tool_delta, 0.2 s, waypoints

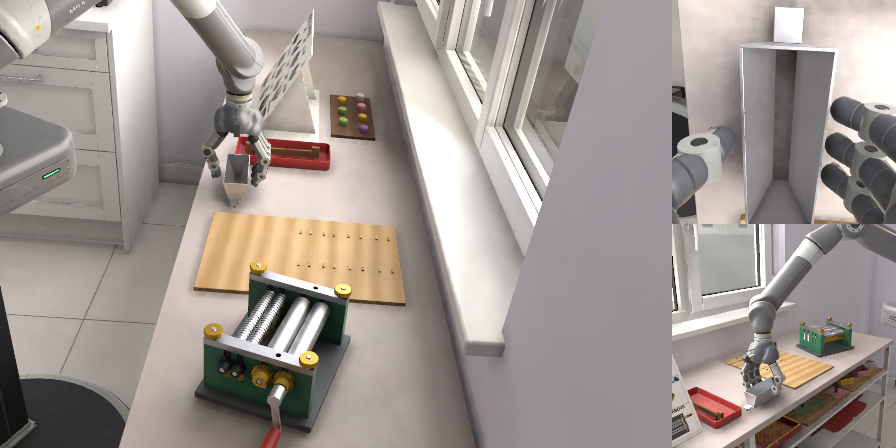R -156 807 1449, 0 100 0, 100 0 7, 70, tips 0 -50 176, 30 44 178, 0 43 178, -30 44 178. Base. Camera 858, 6 54 84, 99 -10 0

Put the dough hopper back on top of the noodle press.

R500500500500500500491t500505500i500495500m500495500r500495500 B500500500
